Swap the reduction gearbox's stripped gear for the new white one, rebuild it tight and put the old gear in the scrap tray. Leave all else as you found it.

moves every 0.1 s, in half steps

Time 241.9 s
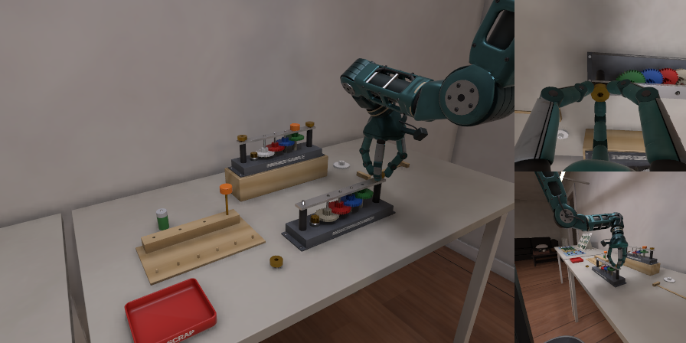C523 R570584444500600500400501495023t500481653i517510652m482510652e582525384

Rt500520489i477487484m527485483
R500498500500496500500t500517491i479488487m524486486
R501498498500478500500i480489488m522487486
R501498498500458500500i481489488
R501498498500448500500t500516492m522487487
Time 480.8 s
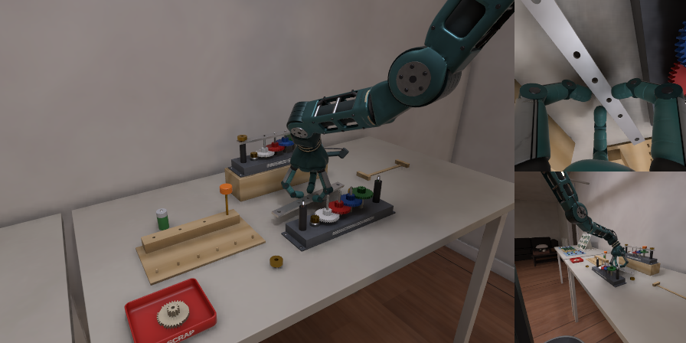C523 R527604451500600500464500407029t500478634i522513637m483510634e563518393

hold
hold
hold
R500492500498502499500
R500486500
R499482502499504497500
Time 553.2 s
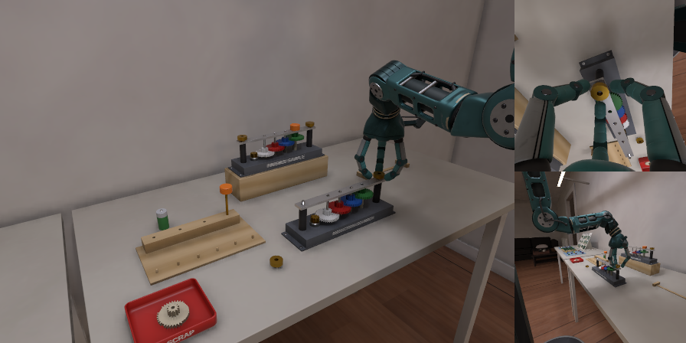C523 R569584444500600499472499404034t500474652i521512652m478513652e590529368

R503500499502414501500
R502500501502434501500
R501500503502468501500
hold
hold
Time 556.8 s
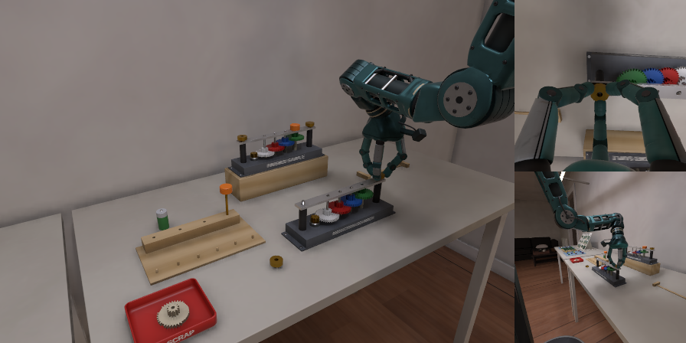C523 R569584444501600500400501496019t500481651i516509650m485508651e582525384

Rt500501500i499500500m501500500
Rt500499500i501500500m499500500
Rt500499500i501501500m499501500
Rt500499499i501501499m499500499
Rt500499499m499500499
Rt500499499
hold
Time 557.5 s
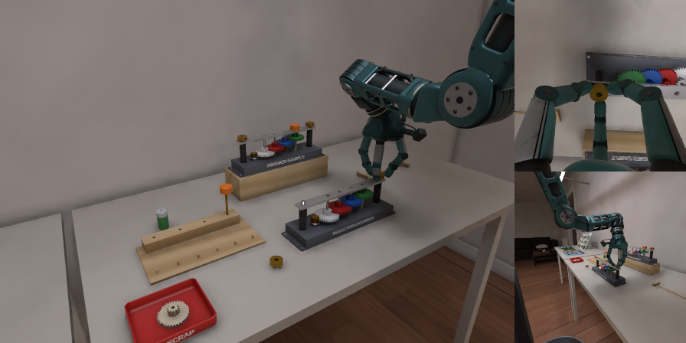C523 R569584444500600500400500495026t500477651i518510651m482510651e582525384

R500498500500480500500
R500498500500446500500
R500500500502422501500
R500500500502414501500t500501500
R500500500500414500500
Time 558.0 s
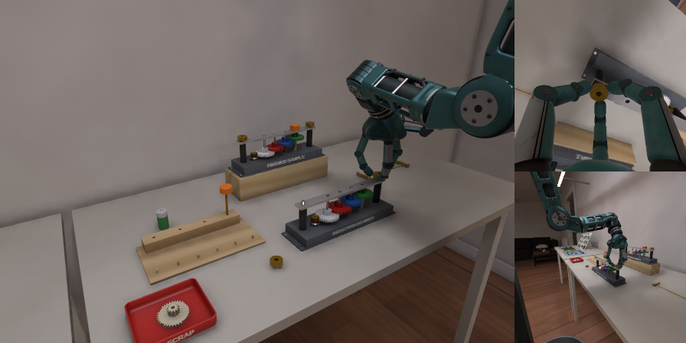C523 R569584444500600500415500447027t500477651i518511651m482510651e585528376

R503500499500414500500
R503500499500414500500
R500500500502414501500
R500500500501414503500
R503500499500416500500
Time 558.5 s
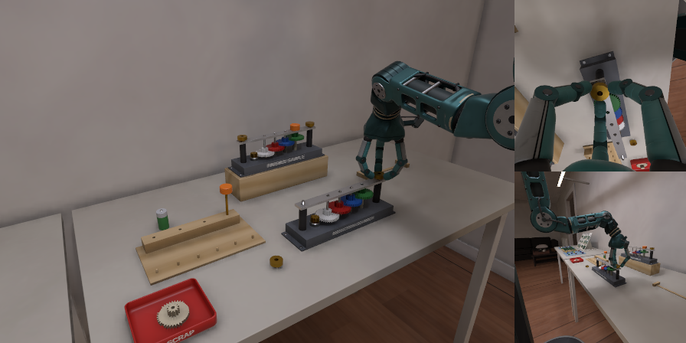C523 R569584444500600499480499402027t500477651i519511651m482510651e591529366

R502500501502434501500
R501500503502468501500
hold
hold
R500500500500500500500t500501502i503502502m501499502
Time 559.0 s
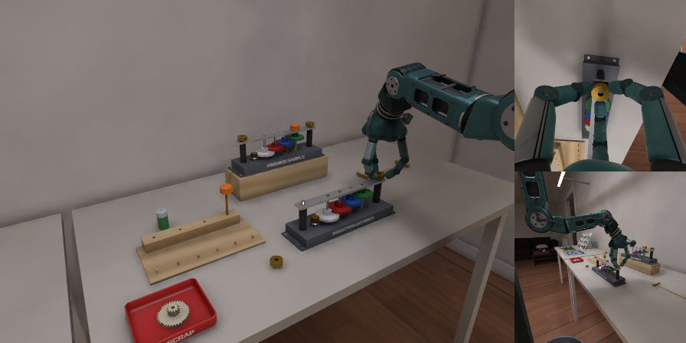C523 R569584444500600500510500400027t500478651i519511651m482510651e592529364

hold
Rt500503501m502499501
Rt500501500i499499500
Rt500511495i486492493m514492492
Rt500521489i473484484m526485483
Rt500517491i479488488m522487486
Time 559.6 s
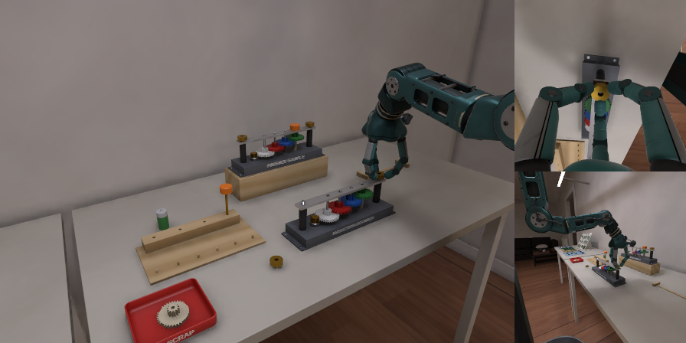C523 R569584444500600500510500401021t500481652i518510651m485509651e592529364

Rt500519490i478487487m523486484
R500498500500512500500t500522488i475485484m527484481
R500498500500534500500t500524486i473484481m529483478
R500498500500548500500
R500498500500554500500i474485482m528483479
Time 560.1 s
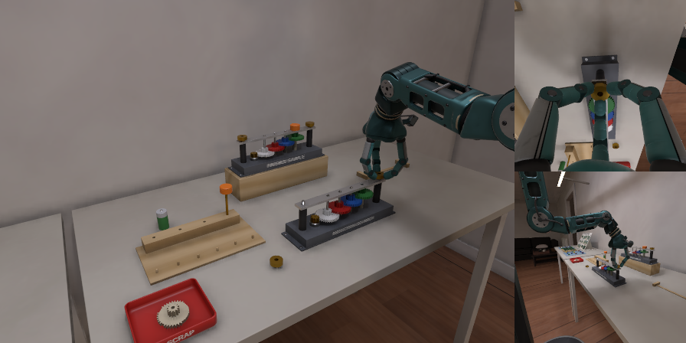C523 R569584444500600500489500401020t500481651i517510650m485508651e592529365

R500498500500554500500
R500500500500554500500
R501500498500554500500
R501498498498554499500
R501498498498554499500
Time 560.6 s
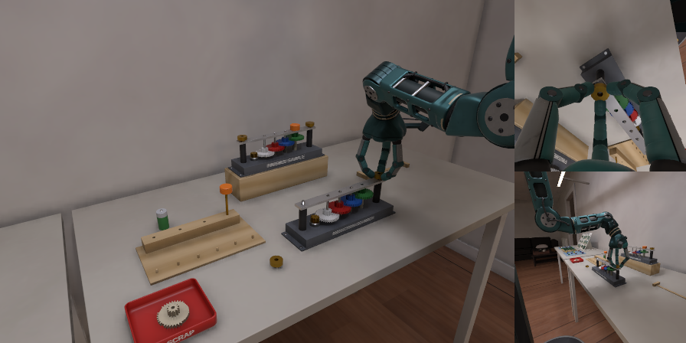C523 R569584444500600501446500416020t500481651i516510650m485509651e589529370

R501500498498554499500
R499498497500554500500i474484482m528482479
R499498497500554500500i474484482m528482479
R499498497498552499500t500526485i472483480m530481477
R499498497498552499500t500529482i469481476m533479472
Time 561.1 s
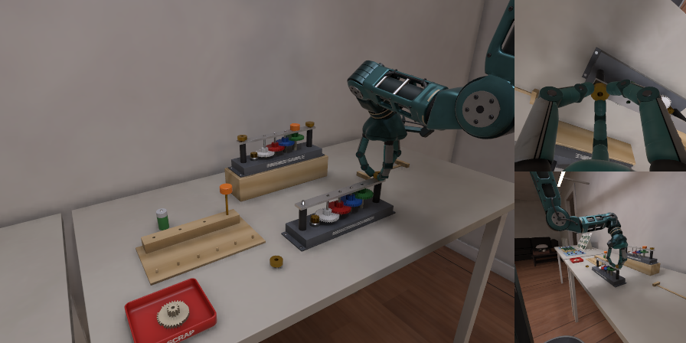C523 R569584444500600501410500457020t500481651i516509650m485509651e585527378

R499500497498554499500t500532479i466480472m536478468
R499498497499554502500t500533478i465479470m537477466
R499498497499542502500i465479470m536477466
Ri466479471m536477467
R499498497498504499500t500532478i466479471m536477467
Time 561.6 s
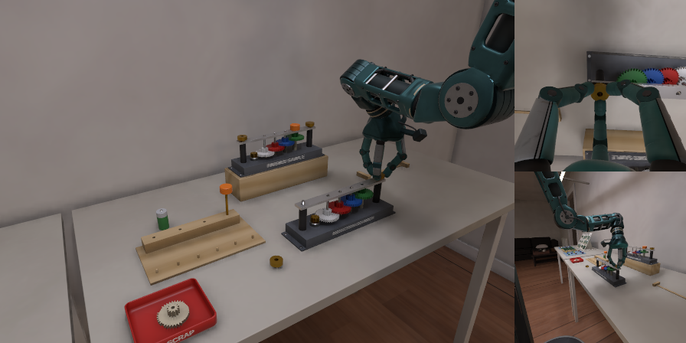C523 R569584444500600501400500495019t500481651i516509650m486508651e582526384

Ri466479471m536477467
Ri466479471m536477467
Rt500517491i481488488m520487486
Rt500500501i499500500m501500500
Rt500499500i501500500m499500500
Rt500499500i501501500m499500500
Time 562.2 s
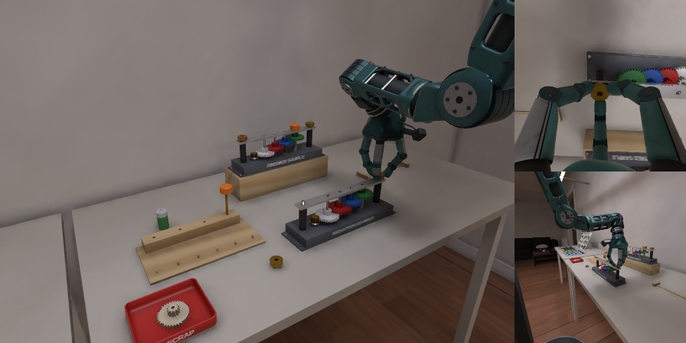C523 R569584444501600500400501495024t500479652i518510651m484509652e581525384

Rt500499499i501501499m499500499
Rt500498499i502501499m499501499
Ri502501500
Ri500500501
R500500500500480500500i499500500
R500500500499446502500
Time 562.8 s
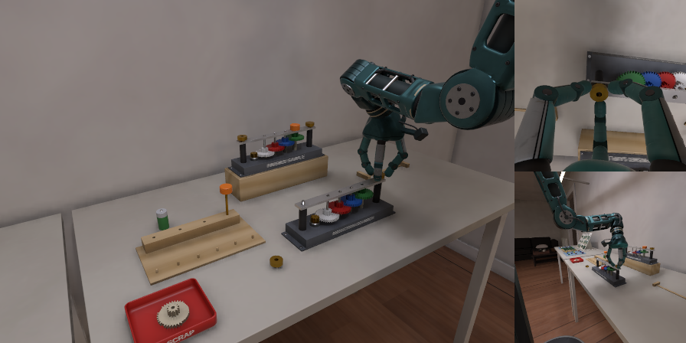C523 R569584444500600500401500484027t500477651i519511651m482510651e582526384

R500500500499422502500t500499501i501501501m497502501
R501500498502414501500i502501501
R501500498502414501500
R502500501502414501500t500499501i502501501
R502500501502414501500t500499500m499501500
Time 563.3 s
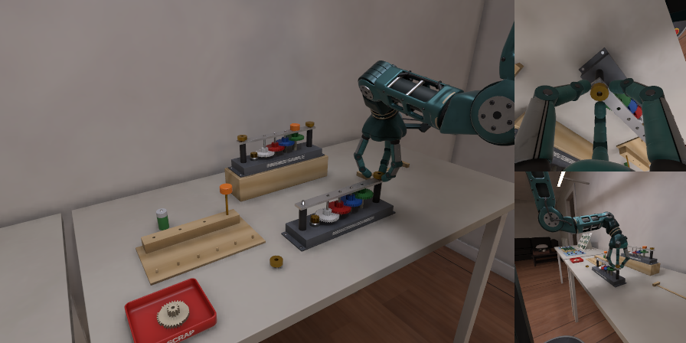C523 R569584444500600500443500418032t500475653i521512652m479512652e588528372

R501500498500414500500t500499500i502501501
R503500499500414500500
R502500501502414501500
R502498501502434501500
R502498501502468501500
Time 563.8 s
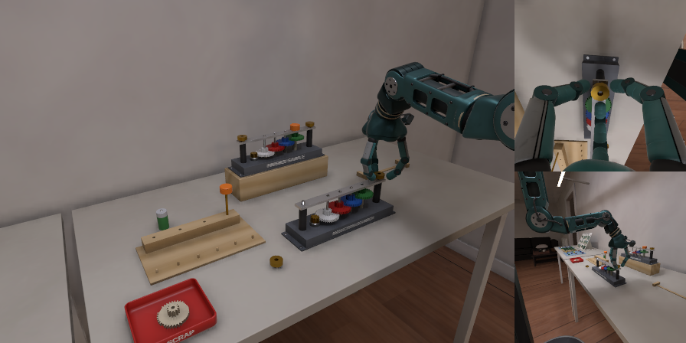C523 R569584444500600500509500400034t500474652i522513652m478513652e592529364

hold
hold
Rt500505500i496498500m503498500
hold
Rt500505500i496498500
Rt500504500i496498500m503498500
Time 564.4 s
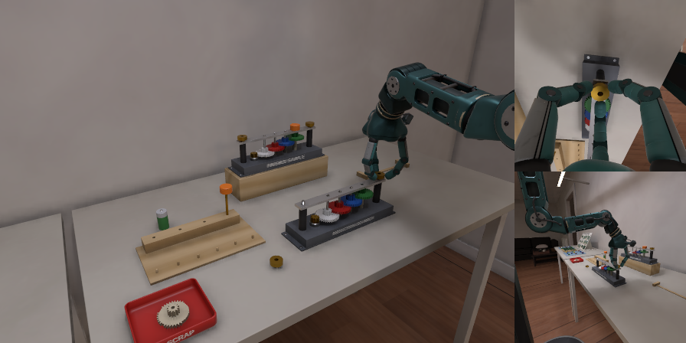C523 R570584444500600500510500400027t500479652i519511653m481511652e592529364

Rt500501500m503498501
Ri499499499m499500500
Rt500516492i480488488m518490489
Rt500529482i466480473m533481474
R500500500500512500500t500531481i464479471m534481473
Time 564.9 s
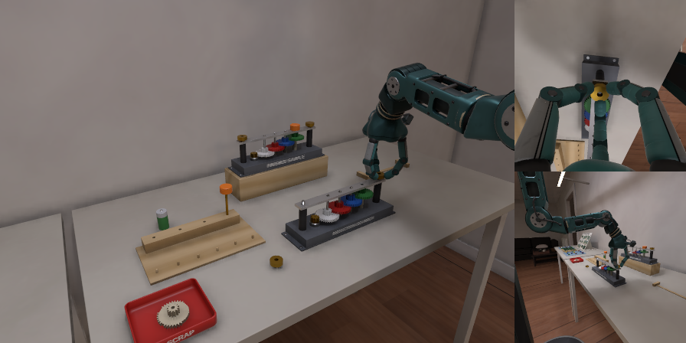C523 R570584444500600500509500400020t500481652i516509651m485509650e592529364

R498500499500532500500t500524486i471483480m526485482
R497498501500548500500t500523488i474485483m523486485
R499498502500554500500t500524487i473484481m525485483
R500498500500554500500t500527484i470482477m528484479
R498498499500554500500t500529482i467480474m531482476
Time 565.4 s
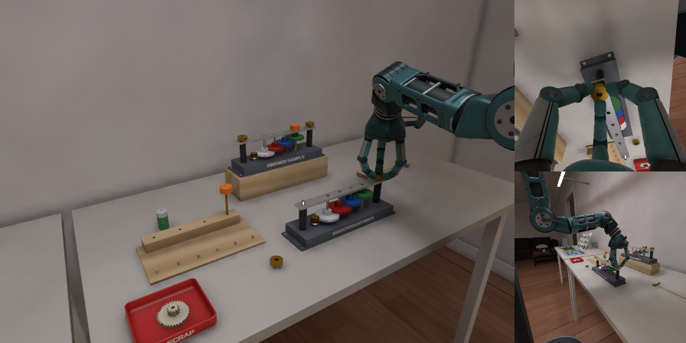C523 R570584444500600500465500406020t500481652i516509651m485509651e591529366

R497500501498554499500t500529483i468481475m530482477
R497498501498554499500t500524487i474484482m524486484
R498498499500554500500t500526485i471482479m527484481
R498500499500554500500t500529482i468481475m530482477
R498500499500554500500t500528483i469481476m529483478
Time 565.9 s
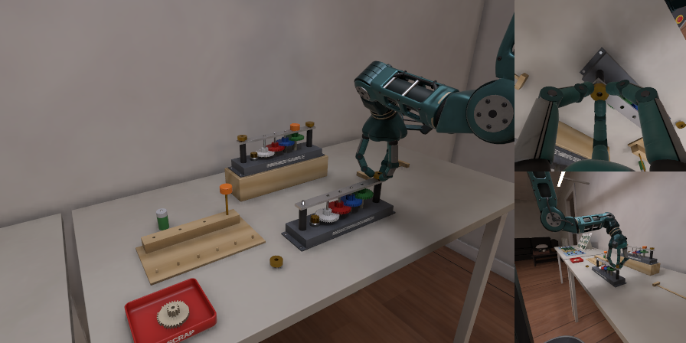C523 R569584444500600501423500436020t500481652i516509651m485509650e587528373

R498500499498554499500t500524487i475484482m523486484
R498500499498554499500t500526485i471482479m526484481
R498500499500552500500t500529482i468481475m529482477
R498500499500552500500t500531481i467480473m531481476
R500500500497554501500i467480473m530481476
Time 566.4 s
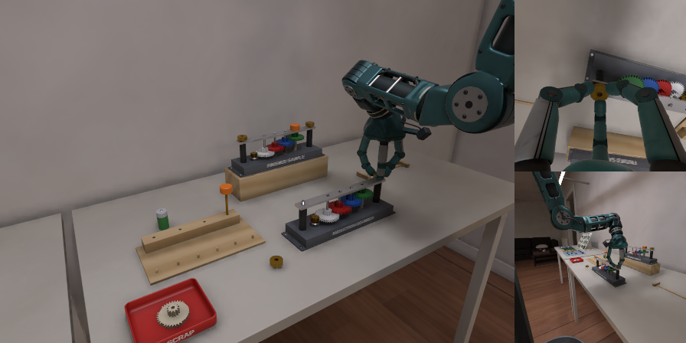C523 R569584444501600501402501481019t500481652i515509651m485509650e583526381

R500500500497542501500t500530481i467480473m530481476
R498500499500520500500t500528483i470481476m528482479
Rt500522488i476484484m521486486
Rt500523487i475484483m522485485
Ri476484484m521485486
Rt500512495i487491493m511492494
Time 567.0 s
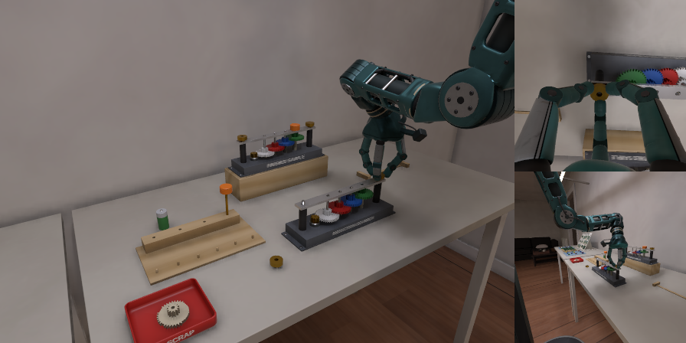C523 R569584444501600500400501495020t500481652i516509651m485509651e582526384

Rt500501500i499500500m501500500
Rt500499500i501500500m499500500
R500500500t500499500i501501500m499501500
Rt500499499i501501499m499501499
Rt500498499i502501499m498501499
Rt500498499i502501499
Ri502501500m499501500
R500500500500482500500t500499500i502501501m498501501
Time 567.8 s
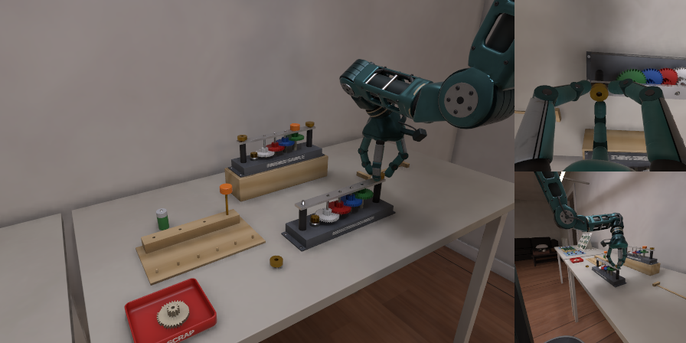C523 R569584444500600500400500493029t500476651i519511651m481511650e582526384

R500500500500446500500i502501501m497501501
R500500500500422500500t500499501i502501501m497502502
R501500498500414500500i502501501
R501500498500414500500t500499501
R503500499500414500500
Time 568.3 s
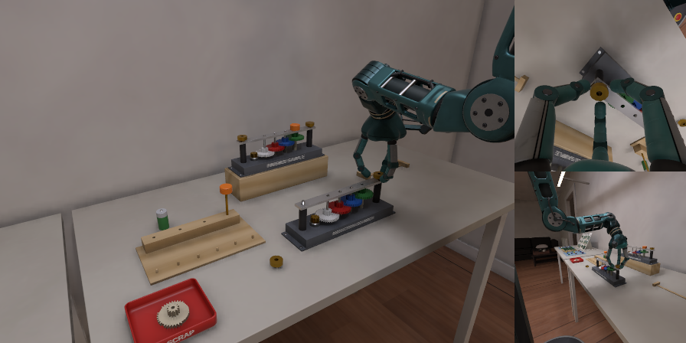C523 R569584444500600499430500428034t500475653i522513652m478513653e587528374

R503500499502414501500
R503500499502414501500
R503500499500414500500
R500500500500414500500
R500500500502434501500
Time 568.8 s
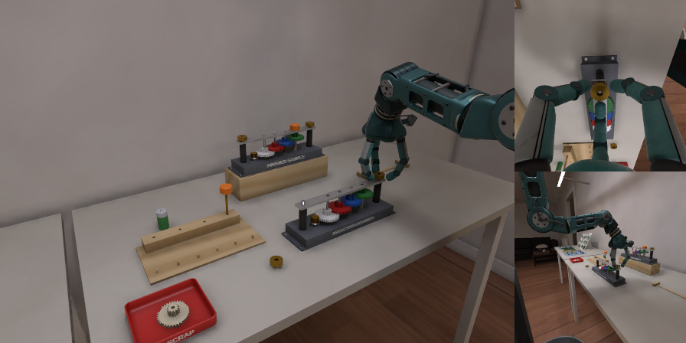C523 R569584444501600499496499400034t500474653i522513653m478513653e592529365

R502498501502468501500
hold
hold
R500502500t500506500i495497500m505497500
R500502500500500500500
R500500500t500506500i495497500m505497500
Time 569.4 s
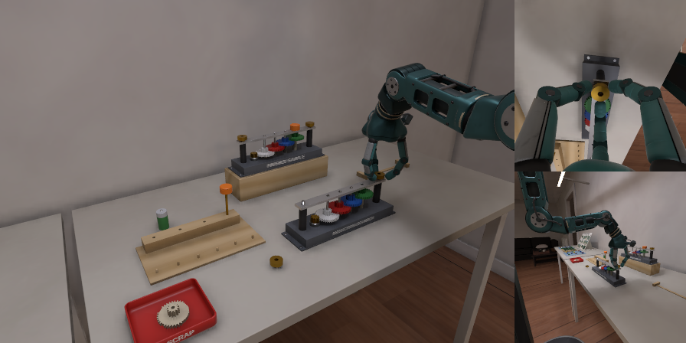C523 R569584444500600500510500401027t500479653i519511653m481511653e592529364

Rt500504498i495497498m504497498
Rt500511494i485491491m514492492
Rt500517491i478487486m521488487
R500500500500512500500m519489489
R500498500500534500500t500519490i476486485m522487486
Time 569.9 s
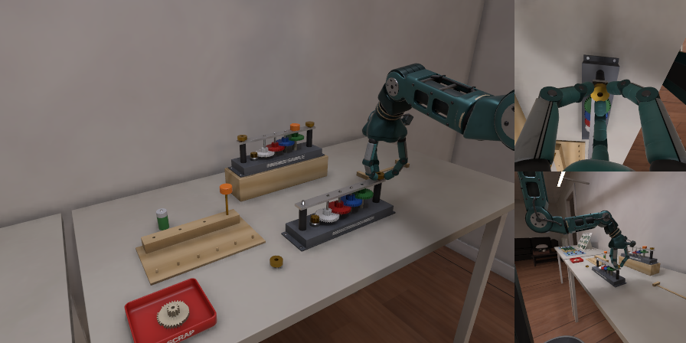C523 R570584444500600500507500400021t500481652i517510652m484509651e592529364

R498498499500548500500t500520489i475486484m523486484
R498498499500554500500
R500498500500554500500i476486484m522487485
R500498500500554500500t500523487i473484481m526485482
R498498499500554500500i474484482m525485483
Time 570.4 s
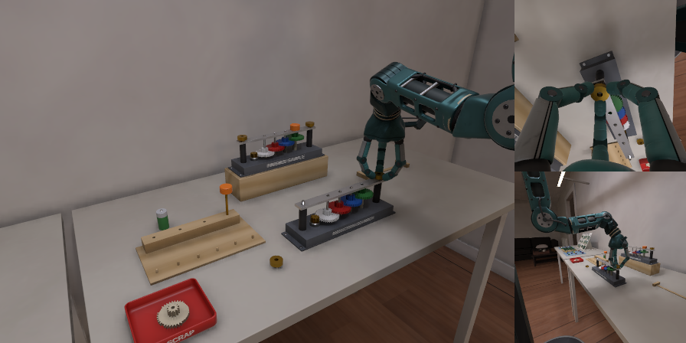C523 R569584444500600500460500408020t500481652i516509651m485509651e590529368

R500498500500554500500t500521489i476485484m523486485
R500498500500554500500m523486485
R498498499498554499500m523486485
R498498499498554499500
R500498500500554500500
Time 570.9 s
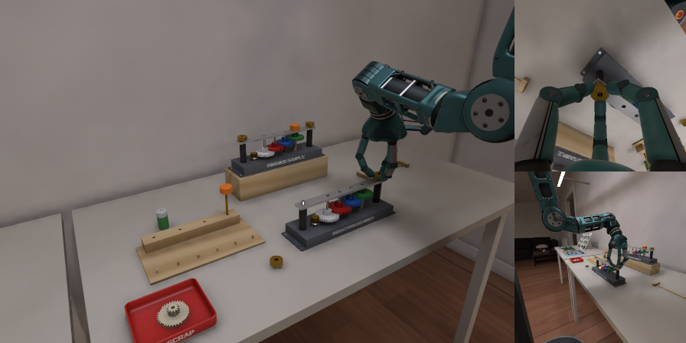C523 R569584444500600500420500440020t500481652i516509651m485509651e586528375

R498498499500554500500i477485484m522486485
R498498499500554500500
R498498499499552502500t500522488i475485483m523485484
R498498499497552501500t500525486i472483480m527484481
R499498497498542499500t500527483i469481476m530482477
